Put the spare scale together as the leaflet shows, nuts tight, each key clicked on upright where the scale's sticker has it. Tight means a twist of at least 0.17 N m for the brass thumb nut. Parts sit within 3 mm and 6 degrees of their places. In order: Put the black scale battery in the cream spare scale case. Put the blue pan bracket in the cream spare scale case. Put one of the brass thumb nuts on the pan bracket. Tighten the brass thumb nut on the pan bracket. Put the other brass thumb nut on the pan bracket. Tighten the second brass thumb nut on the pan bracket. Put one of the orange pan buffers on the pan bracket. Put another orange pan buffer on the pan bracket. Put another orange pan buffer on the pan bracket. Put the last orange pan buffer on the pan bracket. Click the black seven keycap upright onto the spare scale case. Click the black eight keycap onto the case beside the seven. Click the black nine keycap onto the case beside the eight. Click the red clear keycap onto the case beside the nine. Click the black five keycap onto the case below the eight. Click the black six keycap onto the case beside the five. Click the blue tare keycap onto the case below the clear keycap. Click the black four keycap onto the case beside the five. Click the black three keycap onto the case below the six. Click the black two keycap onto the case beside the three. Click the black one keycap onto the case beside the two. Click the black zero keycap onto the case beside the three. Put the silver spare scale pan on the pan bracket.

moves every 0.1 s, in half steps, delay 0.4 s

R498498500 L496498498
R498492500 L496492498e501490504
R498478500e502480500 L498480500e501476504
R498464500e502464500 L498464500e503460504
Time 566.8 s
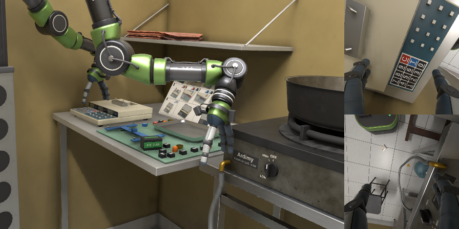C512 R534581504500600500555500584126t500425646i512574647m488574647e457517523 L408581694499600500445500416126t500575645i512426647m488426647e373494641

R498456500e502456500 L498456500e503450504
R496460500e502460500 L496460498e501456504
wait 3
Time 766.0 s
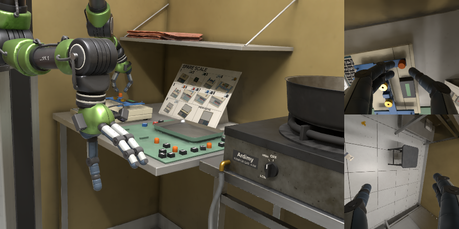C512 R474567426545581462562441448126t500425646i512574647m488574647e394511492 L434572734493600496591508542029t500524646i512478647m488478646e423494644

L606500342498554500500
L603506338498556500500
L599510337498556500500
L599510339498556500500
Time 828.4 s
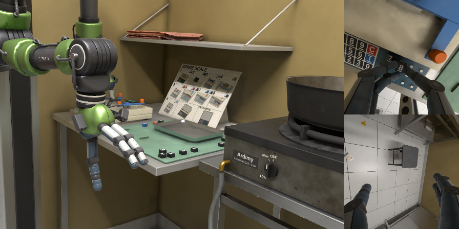C512 R474568426545581462562441448126t500425646i512574647m488574647e394511492 L423585674493600504585508447010t500514645i512483646m488491645e423514596

L500514500
L500512498
hold
hold
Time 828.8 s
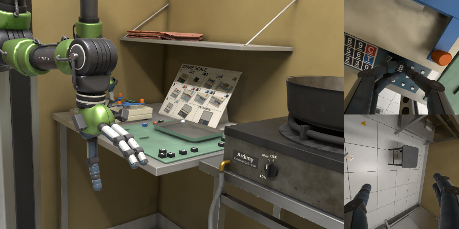C512 R474568426545581462562441448126t500425646i512574647m488574647e394511492 L423587674492600504585509447010t500514645i512483646m488491645e423514596

hold
hold
Lt500497499i500504499
Lt500499500i500501500
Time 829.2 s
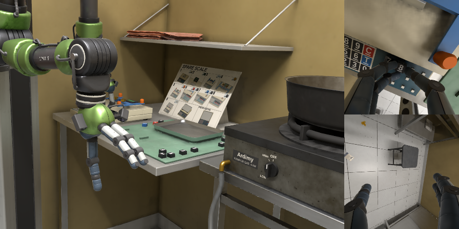C512 R474568426545581462562441448126t500425646i512574647m488574647e394511492 L423589674492600504585509447010t500514645i512483646m488491645e423514597

Lt500501500i500499500m500499500
Lt500503500i500498500m500497500
Lt500504500i500496500m500495500
Lt500506500i500495500m500493501
Li500494500m500493501
Li500494500m500494501
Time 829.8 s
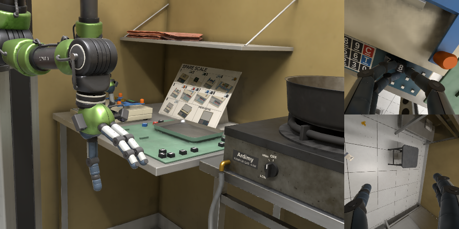C512 R474568426545581462562441448126t500425646i512574647m488574647e394511492 L423589674492600504585509447011t500515646i512482647m488491645e423514597

Li500494501
Li500494501m500497501
L500498502500516500500
L499492508498548500500
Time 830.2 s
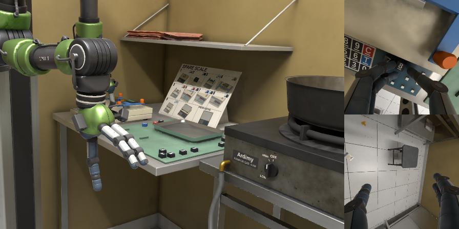C512 R474568426545581462562441448126t500425646i512574647m488574647e394511492 L423589674492600504585509447021t500520646i512480646m488485645e423514597

L499488510498564498500t500494500i500506501m500504501
L499488508498554498500i500512500m500505500
Lt500494500i500513500m500505500
L500498502495512495500t500494500i500506500m500506500
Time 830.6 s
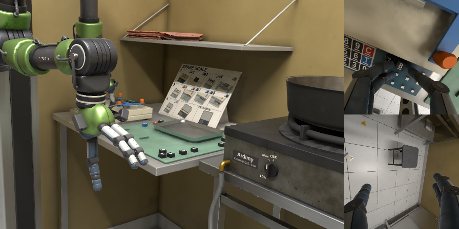C512 R474568426545581462562441448126t500425646i512574647m488574647e394511492 L423589674492600504584509446027t500521646i512475646m488481646e423514597

Li500506500m500505500
L498504500495500495500t500497499i500503499m500503499
L498506500t500499500i500503500m500502500
Li500502500m500501500
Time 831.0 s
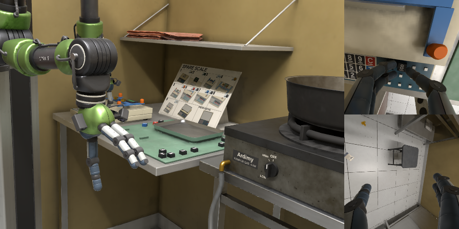C512 R474567426545581462562441448126t500425646i512574647m488574647e394511492 L423587675495600506565508425014t500515646i512485647m488485647e422513601

hold
hold
hold
hold
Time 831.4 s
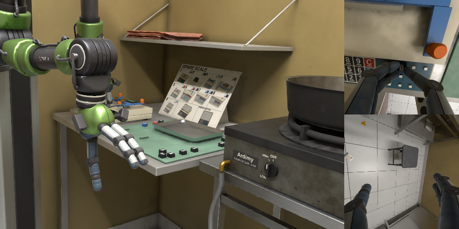C512 R474568426545581462562441448126t500425646i512574647m488574647e394511492 L423588675497600503565504424006t500512645i512488647m488489647e422513603

L500502500500498500500
L500502500500494500500t500499499
L500502498500492500500
L500502498500490500500
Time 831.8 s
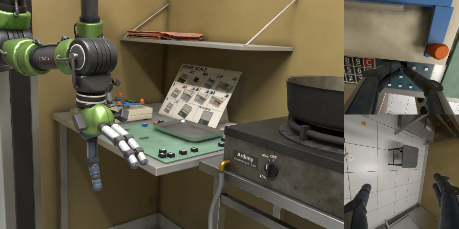C512 R474568426545581462562441448126t500425646i512574647m488574647e394511492 L423588675497600503565504424006t500512646i512489647m488489646e422513603

hold
L500500498500494500500
hold
Lt500501501
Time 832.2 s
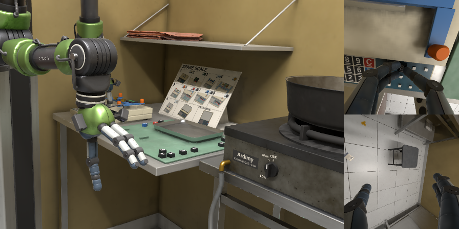C512 R474568426545581462562441448126t500425646i512574647m488574647e394511492 L423588676497600503567504426005t500511645i512489647m488489646e422513603

hold
Lm500501500
hold
hold
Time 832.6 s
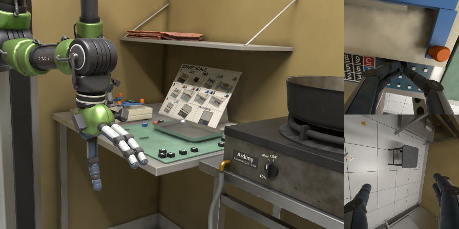C512 R474568426545581462562441448126t500425646i512574647m488574647e394511492 L423588675497600503569504428005t500511645i512489647m488489647e422513603

L498504500
L500506500
L500508500
L500512500
L500514500
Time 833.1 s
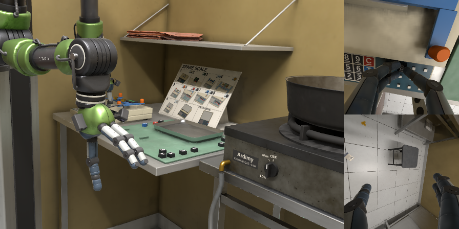C512 R474568426545581462562441448126t500425646i512574647m488574647e394511492 L423588675497600503570504428005t500512646i512489647m488489647e422513603

L500516500
hold
hold
hold
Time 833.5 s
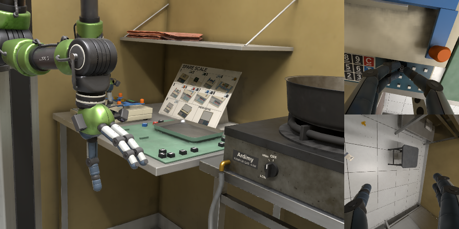C512 R474568426545581462562441448126t500425646i512574647m488574647e394511492 L423588676496600503570504428005t500512646i512489647m488490646e422513603

L502506498t500504500i500496500m500496502
L502496496502500500500t500505500m500495502
L507478493507500507500t500514500i500489500m500486502
L512460485514500514500m500484501
L530454469516500514500t500507500
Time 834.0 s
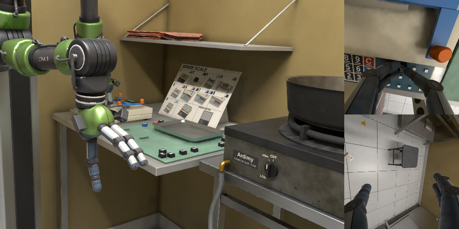C512 R474568425545581462562441448126t500425646i512574647m488574647e394511492 L423588676496600503570505428006t500512645i512489647m488490646e422513603

L549460448513500510500t500501500m500497499
L577472419m500501499
L598480395m500503500
L616488377m500502500
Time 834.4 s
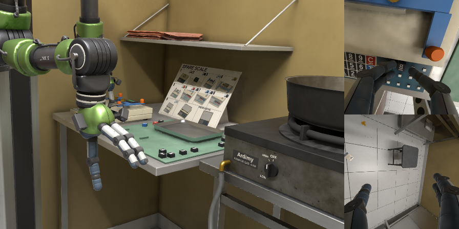C512 R474567426545581462562441448126t500425646i512574647m488574647e394511492 L424584674491599508569512429030t500525645i512479647m488476647e423514597

L626492367498502498500
L630496359
L633500355497504496500
L633502355497504496500
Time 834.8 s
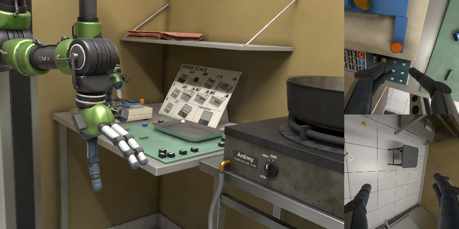C512 R474568426545581462562441448126t500425646i512574647m488574647e394511492 L436581663489599511569516429030t500524645i512478647m488477647e424515586

L631504357497504496500
L630504359495504493500
L630506359
L630506361495504493500
